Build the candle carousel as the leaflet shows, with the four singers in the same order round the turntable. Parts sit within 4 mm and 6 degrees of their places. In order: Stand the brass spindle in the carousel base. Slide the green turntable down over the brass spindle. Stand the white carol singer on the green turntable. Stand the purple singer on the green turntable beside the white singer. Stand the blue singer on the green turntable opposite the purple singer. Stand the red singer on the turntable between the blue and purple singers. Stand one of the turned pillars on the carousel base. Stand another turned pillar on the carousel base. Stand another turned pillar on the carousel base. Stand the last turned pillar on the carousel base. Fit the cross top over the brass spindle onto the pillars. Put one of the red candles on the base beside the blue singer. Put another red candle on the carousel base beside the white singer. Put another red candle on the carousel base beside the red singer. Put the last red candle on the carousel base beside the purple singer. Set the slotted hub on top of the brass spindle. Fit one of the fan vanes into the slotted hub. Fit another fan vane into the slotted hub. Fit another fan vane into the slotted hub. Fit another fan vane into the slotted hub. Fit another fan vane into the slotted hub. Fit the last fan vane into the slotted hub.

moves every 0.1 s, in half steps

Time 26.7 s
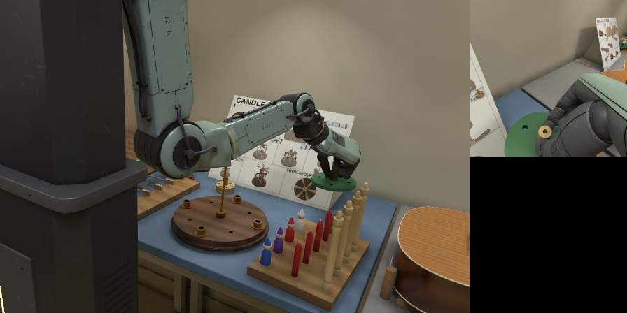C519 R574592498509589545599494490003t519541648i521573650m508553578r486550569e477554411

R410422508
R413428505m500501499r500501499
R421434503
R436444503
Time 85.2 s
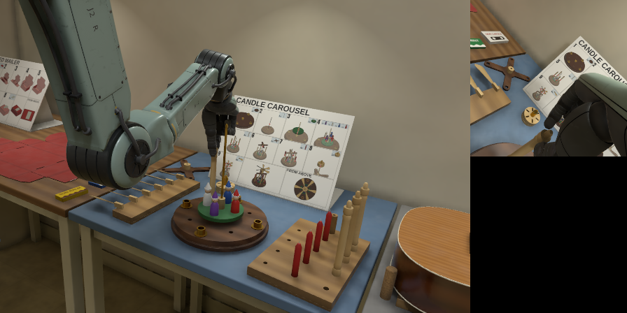C519 R494582498502600506517494598015t519533649i520582650m508554577r486550571e460551389

R500472500i499503500m500498509r500499506
R500460500m500499509r500499506
R506452501500498500500i500499500m500501506r500499506
R524448504500496500500m500500503r500499504
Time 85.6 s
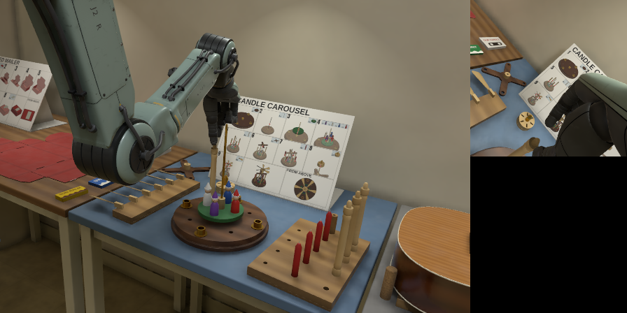C519 R495573499502600507516493599019t519529649i520584650m508552588r487549578e461550392

R545448504498496501500m499501502
R562456489498494501500i500499500m499500502r500500501
R572466471500492500500r500500501
R578478448500490500500
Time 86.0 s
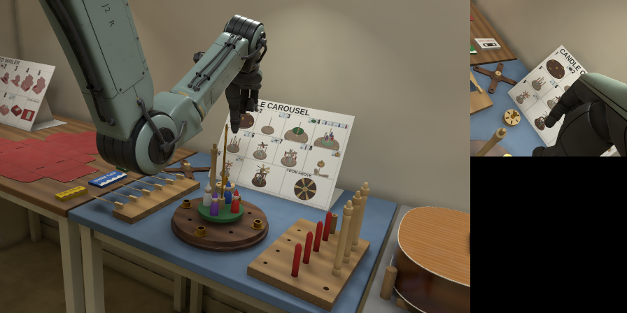C519 R510564495502600507510493599019t519529649i520583650m508552589r486549580e468547396

R583490429498490501500
R582500417498490501500
R580506414500490500500
R579510412498492501500
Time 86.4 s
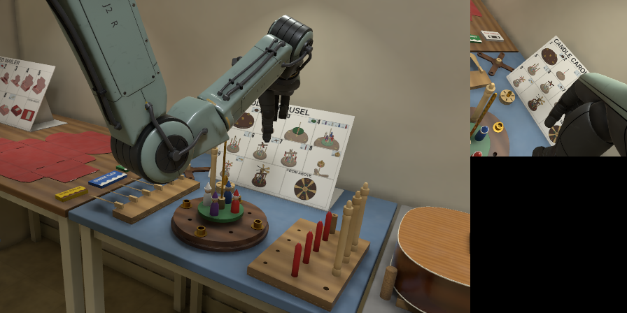C519 R528564476501600507503493600019t519529649i520583650m508552590r487549580e475547391

R576512411497492499500
R575512410497490499500
R574512408498490501500
R573510409498492501500
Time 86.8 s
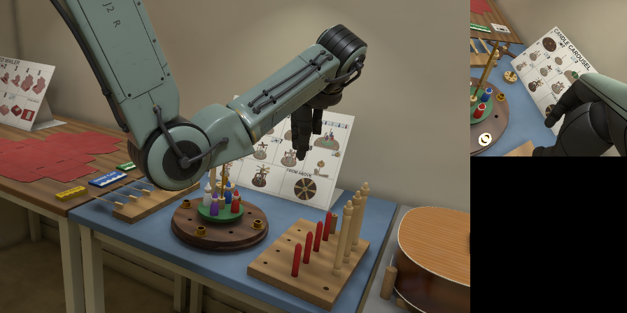C519 R544566456500600507495493600019t519529649i520583650m508552590r487549580e482546385

R571510410497492499500
R569512414497492499500
R566516420497492499500
R558518430497494499500
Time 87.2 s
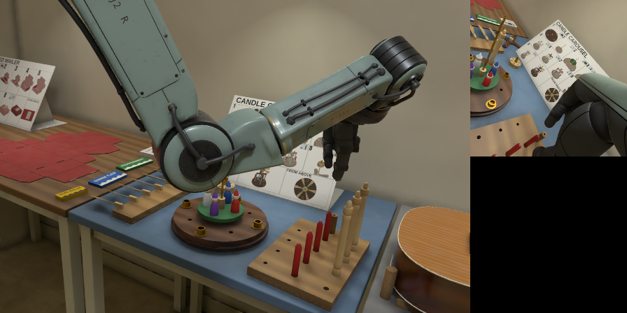C519 R558569439500600506490494599019t519529649i520583650m508552590r487549580e491544379

R547518439498494501500
R532520454
R518524469499498498500
R509526485
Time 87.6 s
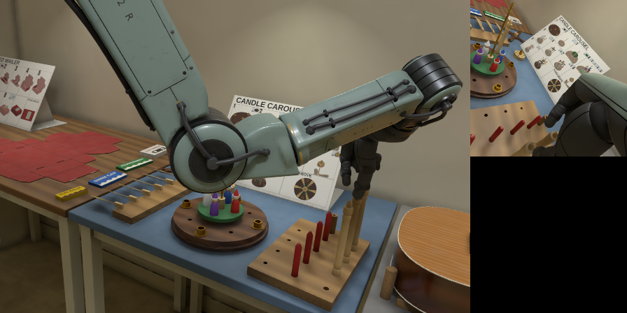C519 R565574428499600506487494599019t519529649i520583650m508552590r487549580e496542376

R502524496
R498516501
hold
R500500500
hold
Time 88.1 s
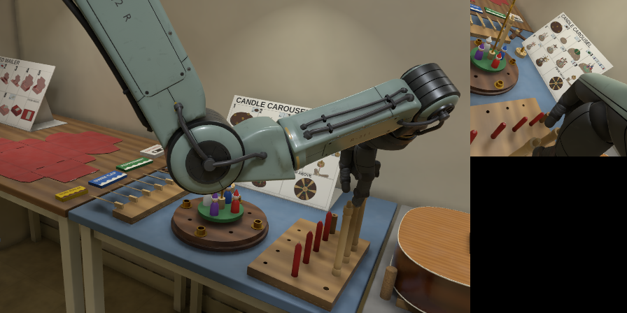C519 R566577427500600506487494599019t519529649i520583650m508552590r487549580e495543376

R500502500
R499518498498500501500
R499534498
R499534498
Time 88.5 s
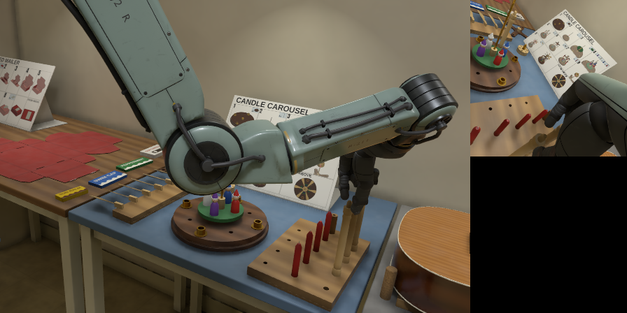C519 R566582427499600505487495599019t519529649i520583650m508552590r487549580e494543376

R499528498t500502500i500498500
R499518498t500506500i500495500
Ri500495500
R500500500t500505500i500494500
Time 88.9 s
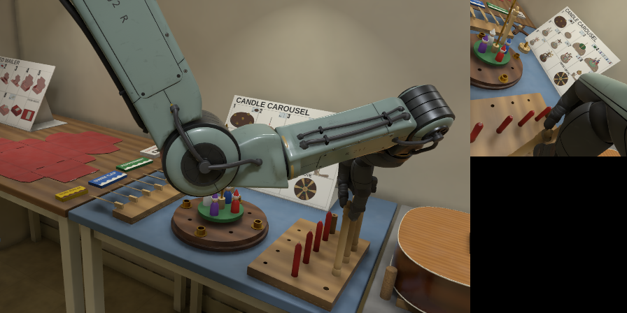C519 R565585427499600505487495599012t519535649i520579650m508552590r487549580e493543375

Rt500505500i501494500
Rt500504500i501494500
Rt500505500i501494500
Rt500505500i500494500
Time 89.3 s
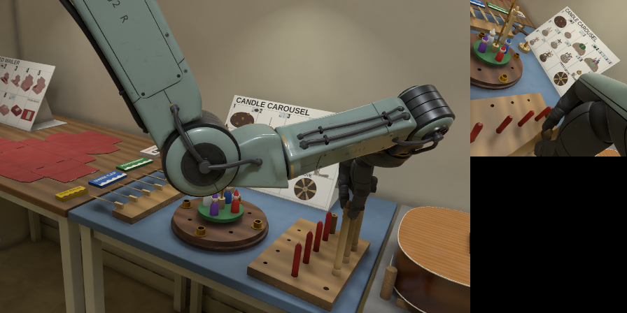C519 R566585427499600505487495599005t520538649i521573651m508552590r487549580e493543375

Rt500504499i500495499m500500499r500500499
Rt501509497i501491497m500500497r500500496
Rt501513495i502487495m501500496
R498498501i502489496m501500496r500500496
